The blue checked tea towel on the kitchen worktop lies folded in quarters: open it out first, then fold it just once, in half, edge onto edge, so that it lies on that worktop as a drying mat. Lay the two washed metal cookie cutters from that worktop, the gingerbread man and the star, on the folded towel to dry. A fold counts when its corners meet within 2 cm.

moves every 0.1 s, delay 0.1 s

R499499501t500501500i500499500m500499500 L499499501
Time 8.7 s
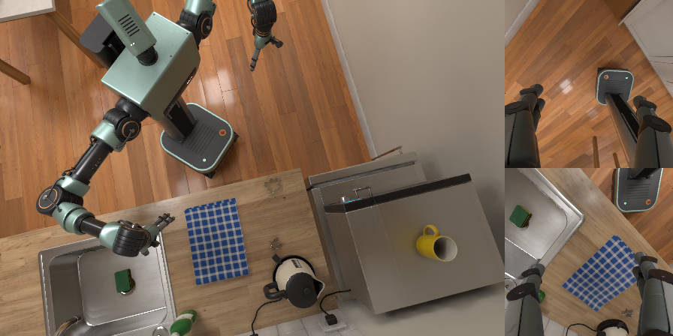C580 R421751232500600500552500585126t500425646i512574647m488574647e351720259 L515762417500600500448500415126t500575645i512426647m488426647e486689490

R505500503503502497500t500509500i500491500m500491500
R514502505507505492500t500512500i500488500m500488500
R522503507510507489500i500492500m500492500
R526503508511508487500t500508502i500495501m500495501
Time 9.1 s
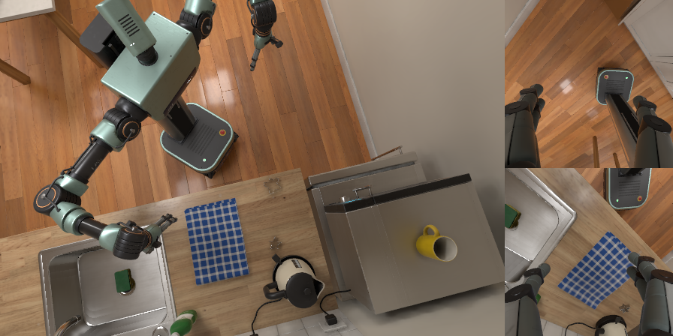C580 R425752233507600507556491583111t500435646i512563647m488563647e351717259 L515762417500600500448500415126t500575645i512426647m488426647e486689489

R528503509511509486500t500498500i500498500m500498500
R530503510512509486500t500499499
R530503510512508487500t500500498i500499499m500499499
R531503511512509487500t500512501i500492501m500492501
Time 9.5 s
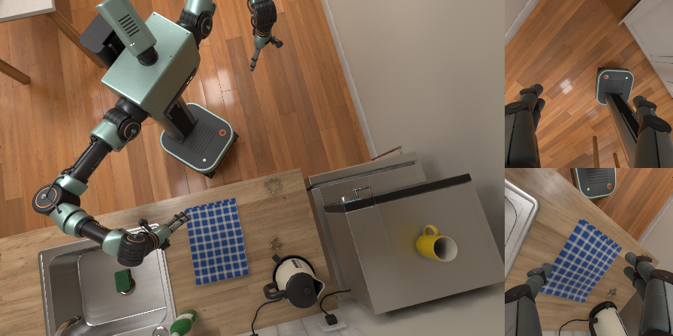C580 R437754237527594521561467572107t500437646i512560647m488560647e352715259 L515762417500600500448500415126t500575645i512426647m488426647e486689489

R532503511512509486500t500527501i500480501m500480501
R532503511512508486500t500499500i500502500m500502500
R532503511512508486500i500508499m500508499
R532503512512509487500t500485498
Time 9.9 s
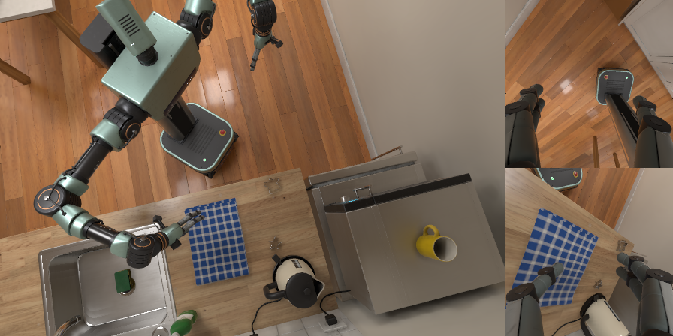C580 R451755242547582532561443556087t500449647i512553648m488553648e353715259 L515762417500600500448500415126t500575645i512426647m488426647e486689489

R531504513512509487500
R531504514512509487500
R530505515512509486500
R529505514512509486500
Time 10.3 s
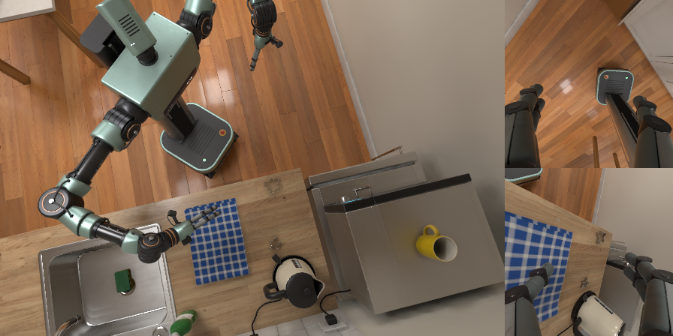C580 R467757248567563539553423534104t500439645i512560647m488560647e354719257 L515762417500600500448500415126t500575645i512426647m488426647e486689489

R527505514512509487500
R524506515511509488500
R522507516511510487500
R520508516512510487500e496534500
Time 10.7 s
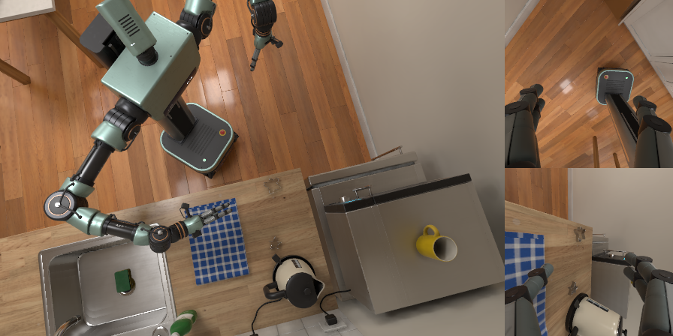C580 R477759253580546538543411516105t500438645i512560647m488560647e355722256 L515762417500600500448500415126t500575645i512426647m488426647e486689489

R517509516512511488500e499523499
R514510517512511489500e497516502
R510509516511511490500e498512502
R506510515509510492500e497513502
